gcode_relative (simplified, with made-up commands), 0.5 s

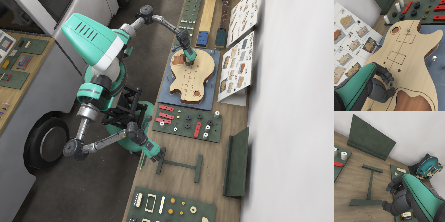R 453 -416 206, -1 1 -100, 91 -42 -1, 28, tips 15 25 124, 21 68 125, 4 69 125, -12 69 122, -27 71 109. L 488 283 84, -23 14 -96, -83 48 27, 14, tips 15 -32 124, 24 -62 126, 6 -59 125, -10 -43 56, -22 -42 51. Base. Camera 656 -664 1303, -16 40 -90, 97 22 -8

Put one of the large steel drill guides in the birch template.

T1 G91 G1 X0.0 Y0.0 Z0.0 A0.0 B0.0 C0.0 S28.1
T2 G91 G1 X2.6 Y0.2 Z-7.9 A-0.2 B-0.1 C0.0 S0.3
